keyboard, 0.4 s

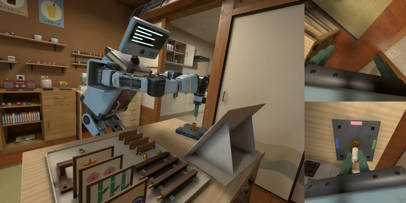R 303 228 861, -1 100 0, 37 0 93, 17. L 251 200 1369, 0 100 0, 36 0 93, 110. Base. Camera 360, 2 19 98, 100 -9 0

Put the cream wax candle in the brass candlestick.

R> d1 f1 w1 x17
